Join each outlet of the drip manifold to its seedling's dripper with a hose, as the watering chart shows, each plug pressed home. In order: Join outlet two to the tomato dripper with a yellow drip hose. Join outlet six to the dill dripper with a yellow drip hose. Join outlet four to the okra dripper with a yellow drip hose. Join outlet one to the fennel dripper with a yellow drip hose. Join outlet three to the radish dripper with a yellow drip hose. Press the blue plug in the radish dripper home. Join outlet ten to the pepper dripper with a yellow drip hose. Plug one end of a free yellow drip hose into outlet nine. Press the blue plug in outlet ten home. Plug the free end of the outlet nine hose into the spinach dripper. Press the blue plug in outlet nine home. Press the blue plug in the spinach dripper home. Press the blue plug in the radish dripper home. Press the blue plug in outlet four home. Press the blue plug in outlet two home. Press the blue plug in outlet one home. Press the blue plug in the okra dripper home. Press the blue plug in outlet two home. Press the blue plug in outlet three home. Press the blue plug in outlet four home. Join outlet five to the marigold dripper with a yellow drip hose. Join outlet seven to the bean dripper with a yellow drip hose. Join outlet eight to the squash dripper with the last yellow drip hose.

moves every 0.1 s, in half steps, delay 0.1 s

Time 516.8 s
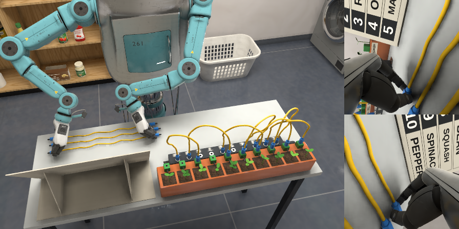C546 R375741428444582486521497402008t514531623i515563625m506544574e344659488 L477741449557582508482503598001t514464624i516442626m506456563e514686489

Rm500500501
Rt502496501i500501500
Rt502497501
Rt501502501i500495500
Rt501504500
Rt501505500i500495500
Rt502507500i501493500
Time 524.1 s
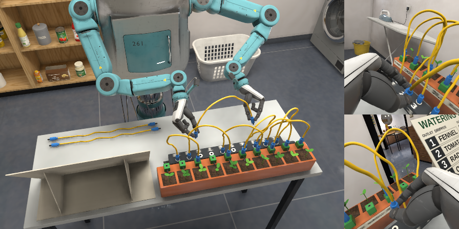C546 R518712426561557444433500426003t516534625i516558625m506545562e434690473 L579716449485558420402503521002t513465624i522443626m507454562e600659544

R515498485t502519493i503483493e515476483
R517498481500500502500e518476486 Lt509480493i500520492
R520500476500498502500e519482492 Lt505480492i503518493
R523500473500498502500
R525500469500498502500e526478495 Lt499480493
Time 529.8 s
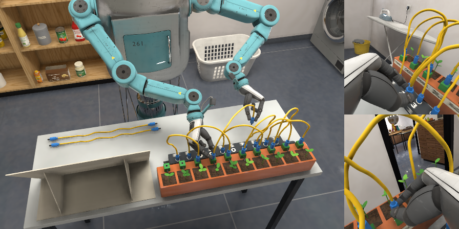C546 R533717406563557447436498423001t514536624i516558626m506545562e452677472 L579716449484558420402502521002t518465624i520441627m507454562e600659544

R500488500t504534483i507465480
Rt506537481i508463478
R500494500t507537480i508462477
hold
R498498500
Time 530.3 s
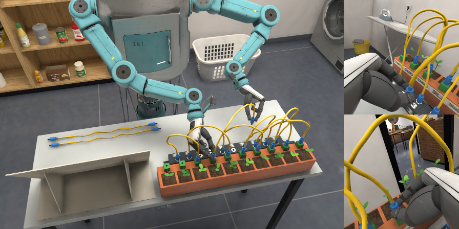C546 R533717406563557447437499423000t512536624i516558626m506545562e451677472 L579716449484558420402502521002t518465624i520441627m507454562e600659544

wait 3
R498500498 Lt505481493
R498506500
R498512500
R498516500500500500500
R498520500
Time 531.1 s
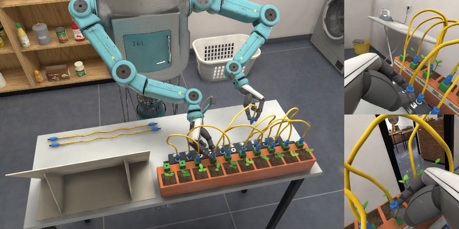C546 R533717406564556447437498423000t514536624i516558626m506545562e452677472 L579716450484558420402503521002t521465625i520442627m507454562e600659544

R498520498t508537480
hold
R498518500 Lt501481493
hold
hold
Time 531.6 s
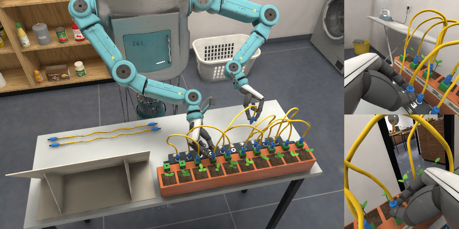C546 R532718406564555446437498423000t516536624i516558626m506545562e451678473 L578716450484558420402503521002t521466625i520442627m507454562e600659544

hold
hold
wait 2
R500508498t502522491i503477490
R500498498t500502499i500498499
R500498498t500499500i499501500
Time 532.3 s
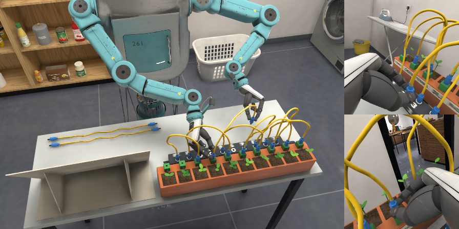C546 R532717406563556447437498423003t516535624i518559626m506545562e451678472 L579717449484558420402502521002t520466625i520442627m507454562e600659544

R498498500t500499500i498501500 Lt500481493
R493498507t501499500i499502500
R486498513500500502500t501499500
R482496522t500494500i499506499m500500502
R480494532500502502500i499505499m500497505
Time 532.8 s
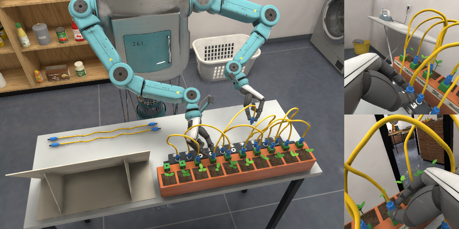C546 R529716409563557447436498423009t516531624i516563626m506545563e447680471 L579716449484558420402502521002t519465624i520442627m507454562e600659544

R480492543500504500500t499496500m500497506
R479490549500506500500i499501500m500499505e478514500
R471492552500506500500m500500503e473516499
R464494558500504500500m500500502e467522498
R450496558m500500503
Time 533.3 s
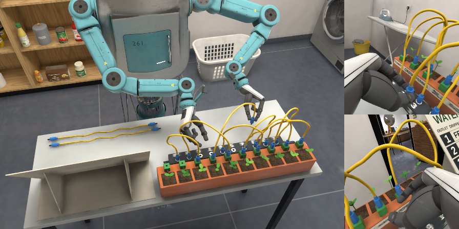C546 R523714422561557444433498425011t515528624i515566626m507543569e439685470 L579717449484558420402502521002t519465624i520442627m507454562e600659544

R439494556500502502500
R426496549501500504500m500500502
R414496541501498506500m500500502e422542517
R406500530504496511500m500500502e413544523
R402502522505494513500e410524509 L498500500
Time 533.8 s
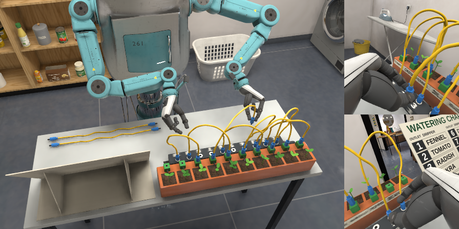C546 R502713434558561446435496425011t515528624i515566626m507543572e420694472 L579716449484558420402502521002t519465624i520442627m507454562e600659544

R403500516503492518500m500501502e409514505 L493502497
R405500512504492520500e410510511 L485504495500498500500
R404500508504492522500e412498506 L480506493
R404500508504490522500e410484499 L476506492500496500500
R403502504507490525500e409472495 L475508488500496500500
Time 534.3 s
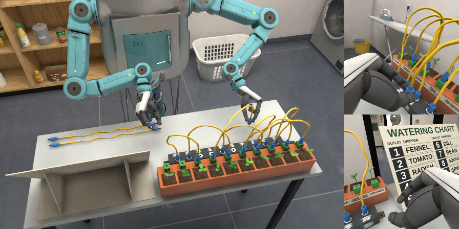C546 R473713439550574454444488418012t515528624i515566626m507543574e395695474 L574718448486558420402502519002t519465624i520442627m507454562e598662541

R402504500508488529500e409464495 L471508485498496500500
R404502498508486531500e412456496 L470510483498494500500e482540479
R406504499508486533500e417452501 L468512482500494500500e476548482
R413504500508486533500e423450504 L468512480500494500500e472550483
R418504499508486533500e432450507 L469514477500494500500e470550483
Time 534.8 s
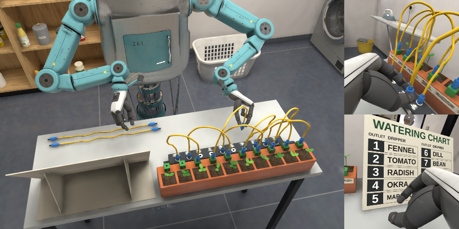C546 R449715439533588465458480412012t515528624i515566626m507543574e371683474 L567720444489557419401502515002t519465624i520442627m507454562e593673536

R422506496508486533500e438450508 L475516474500496500500e468550484
R426506496508486533500 L478514472500496500500e467548486
R428506495508486533500 L480512469500496500500e464546484
R428506495508484533500 L482512469500496500500e463540485
R428510495510484533500 L486512470500496500500
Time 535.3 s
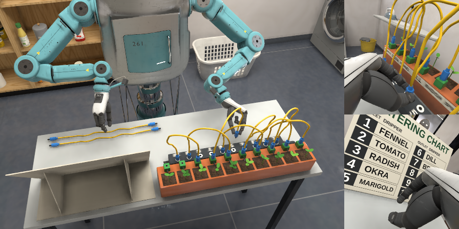C546 R428717439508596475477477405012t515528624i515566626m507543574e356669477 L561724436492558419401502511002t519465624i520442627m507454562e584686532

R428510497510486533500 L488512470500496500500
R428512495508486533500 L492510471
R426512494508486533500 L495508474500498500500
R426512496508486533500 L496506478
R426514498508486533500 L499506482498498500500
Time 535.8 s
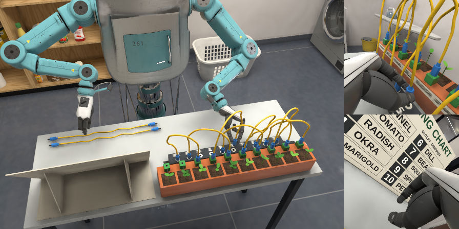C546 R407720439481597483497482402012t515528624i515566626m507543574e347659485 L559726429494558419400502508002t519465624i520442627m507454562e578690527

R426518498508486531500 L499504486
R427520500508486529500 L500502488
R431524499507488527500
R436526498504490524500
R445526498504490522500
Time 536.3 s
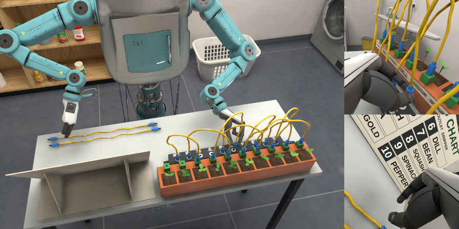C546 R387726438458590485513490401012t515528624i515566626m507543574e341652492 L559727426495557418400502508002t519465624i520442627m507454562e577690525

R449524497506490519500
R455522498505492517500
R461518499503494514500
R471516497502496512500
R475512497502496510500
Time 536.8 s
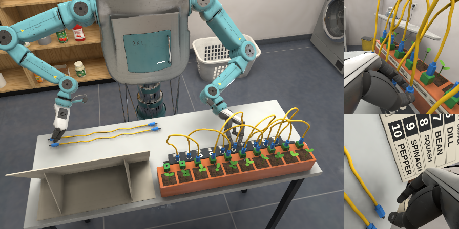C546 R375731438445583486521497402012t515528624i515566626m507543574e340651494 L559727426495557418400502508002t519465624i520442627m507454562e577690525

R487506498
R496502501
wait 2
L500500500502500500500
L501500504507500497500
L501500506513500493500
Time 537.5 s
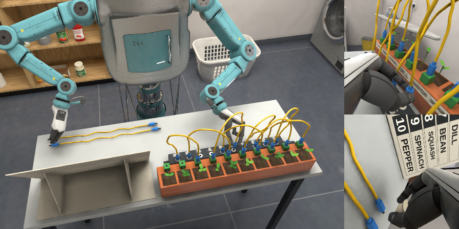C546 R373732438445582485522497402012t515528624i515566626m507543574e340651495 L559727426495558419400502508002t519465624i520442627m507454562e577690525

L501504506513500493500
L499508504
L500512502
L500512500
L500510500
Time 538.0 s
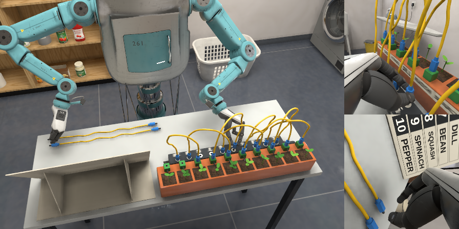C546 R374732438445582485522497402012t515528624i515566626m507543574e340651495 L559730427497564423400505508002t519465624i520442627m507454562e576690524

L500508500
L498506500
L498506500
L500508500
L500508500t501480493i500522491
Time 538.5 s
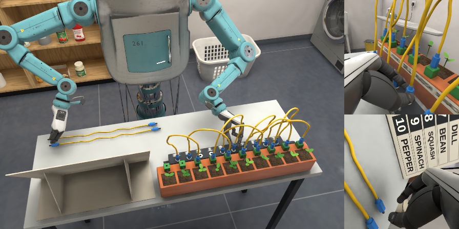C546 R373732438445582485522497402012t515528624i515566626m507543574e340651495 L559731428497564423400505508002t519465624i520442627m507454562e576691524

Lt501476490i501525488
Lt501473488i503529486
Lt502469485i507531484
Lt502466483i508534482
Lt502463480i508538478
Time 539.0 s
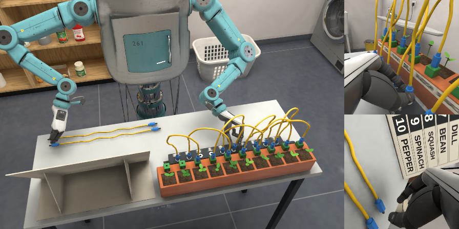C546 R373732438445582485522497402012t515528624i515566626m507543574e340651495 L559731427498563423400505508001t519464624i516443626m507454562e576691524

L498508500
L498510500
L498514502t501464480
L498514500
L498516500
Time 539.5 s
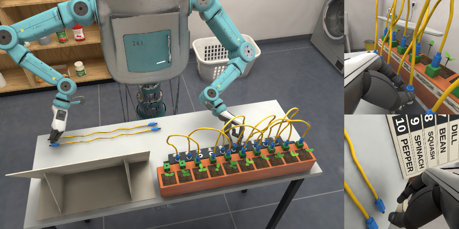C546 R373732438445582485522497402012t515528624i515566626m507543574e340651495 L559732428498563422400506508000t521463624i516443626m507454562e576691525

Lt499465481i508538477
L498516500
L498518500
R500500498
Lt497465481
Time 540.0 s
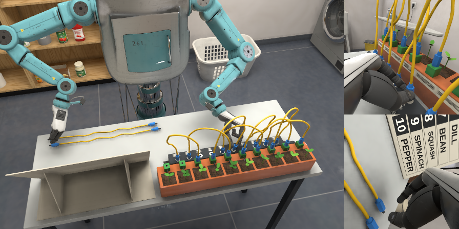C546 R373732438445582485522497402012t515528624i515566626m507543574e340651495 L559732428498563422400506507000t522463624i516443626m507454562e575692525

L498518498
hold
Lt495465481
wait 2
L496518499504500497500
L494518499504500491500
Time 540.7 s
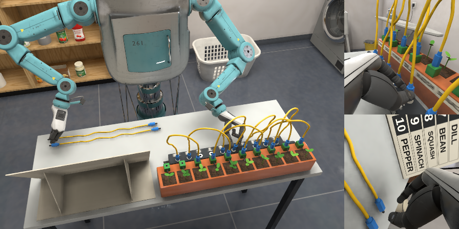C546 R373732438445582485522497402012t515528624i515566626m507543574e340651495 L559732428499562422400507507000t521463624i516443626m507454562e575692525

L492518500503500485500t494465481i508538476
L492518500503502481500
L494516499503502483500
L496512499t496469483i507534479
L495506495t505475487i506529483m500501501
